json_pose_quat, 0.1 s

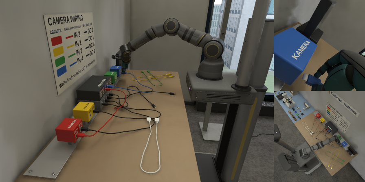R 603 -197 70, 18 -5 -98, -10 -99 3, 3, tips 6 29 103, 14 52 105, 6 38 52. Base. Camera 331 1072 495, 13 -90 -41, -99 -14 1
{"arm": {"position": [0.603, -0.197, 0.070], "rotation": [0.019, 0.995, -0.047, 0.090], "gripper": 0.003, "thumb": [0.006, 0.029, 0.103], "index": [0.014, 0.052, 0.105], "middle": [0.006, 0.038, 0.052]}, "base": [0.000, 0.000, 0.000]}

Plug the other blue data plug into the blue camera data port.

{"arm": {"position": [0.604, -0.197, 0.070], "rotation": [0.019, 0.993, -0.077, 0.084], "gripper": 0.000, "thumb": [0.009, 0.038, 0.101], "index": [0.015, 0.044, 0.102], "middle": [0.005, 0.038, 0.052]}}
